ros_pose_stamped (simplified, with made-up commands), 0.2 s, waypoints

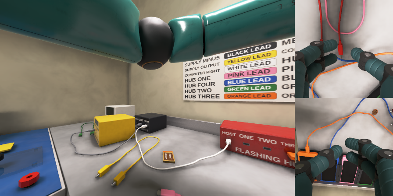R 339 -420 233, 0 0 -100, 18 98 0, 4, tips 0 -11 146, 12 10 147, -12 10 147. L 388 -193 84, 0 1 -100, 99 12 0, 19, tips 0 19 145, 12 -17 146, -12 -17 146. Base. Head 22 0. Camera 182 33 185, 93 37 0, 37 -93 0
right_pose: {position: {x: 0.3388, y: -0.4203, z: 0.2331}, orientation: {x: 0.088, y: 0.996, z: 0.000, w: 0.002}}
right_gripper: {position: 0.0038}
right_thumb: {thumb_x: 0.0000, thumb_y: -0.0108, thumb_z: 0.1457}
right_index: {index_x: 0.0115, index_y: 0.0099, index_z: 0.1465}
right_middle: {middle_x: -0.0115, middle_y: 0.0104, middle_z: 0.1466}
left_pose: {position: {x: 0.3877, y: -0.1934, z: 0.0837}, orientation: {x: -0.665, y: -0.747, z: -0.002, w: 0.001}}
left_gripper: {position: 0.0190}
left_thumb: {thumb_x: 0.0000, thumb_y: 0.0189, thumb_z: 0.1451}
left_index: {index_x: 0.0115, index_y: -0.0172, index_z: 0.1462}
left_middle: {middle_x: -0.0115, middle_y: -0.0172, middle_z: 0.1463}
base: {forward: 0.0000, left: 0.0000, turn_left: 0.000}
head: {pan: 0.383, tilt: 0.000}

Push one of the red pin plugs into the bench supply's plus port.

right_pose: {position: {x: 0.3388, y: -0.4201, z: 0.2332}, orientation: {x: 0.089, y: 0.996, z: 0.001, w: 0.002}}
right_gripper: {position: 0.0042}
right_thumb: {thumb_x: 0.0000, thumb_y: -0.0107, thumb_z: 0.1458}
right_index: {index_x: 0.0115, index_y: 0.0098, index_z: 0.1465}
right_middle: {middle_x: -0.0115, middle_y: 0.0103, middle_z: 0.1466}
left_pose: {position: {x: 0.3822, y: -0.2119, z: 0.0647}, orientation: {x: -0.665, y: -0.747, z: -0.001, w: -0.002}}
left_gripper: {position: 0.0197}
left_thumb: {thumb_x: 0.0000, thumb_y: 0.0190, thumb_z: 0.1451}
left_index: {index_x: 0.0115, index_y: -0.0176, index_z: 0.1463}
left_middle: {middle_x: -0.0115, middle_y: -0.0173, middle_z: 0.1463}
head: {pan: 0.381, tilt: 0.000}
